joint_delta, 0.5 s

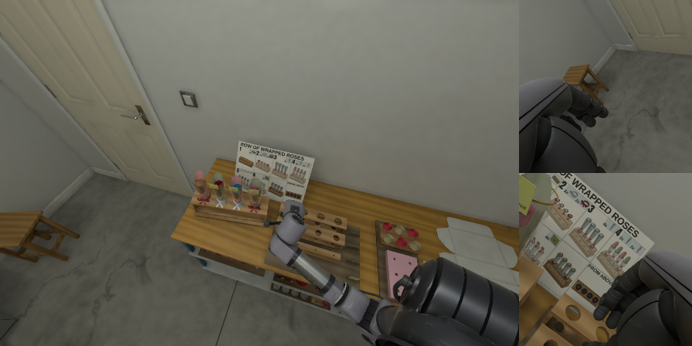R joints -14 6 109 -34 -77 67, 369 -408 261, 6 -11 -99, 46 -88 13, 21, tips 15 28 124, 22 64 126, 5 65 125, -11 40 66, -27 37 59. L joints 0 22 116 18 -78 10, 476 359 333, 0 0 -100, -100 0 0, 96, tips 15 12 123, 26 -105 124, 5 -106 125, -16 -106 122, -40 -102 103. Torso joints 677. Base. Head -48 52. Camera 210 -56 1024, 41 -46 -79, -74 -67 0

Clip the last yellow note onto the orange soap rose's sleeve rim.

R313614532564579653499t500500500i500500500m500500500r500500500l500500499 L500499500498500499500
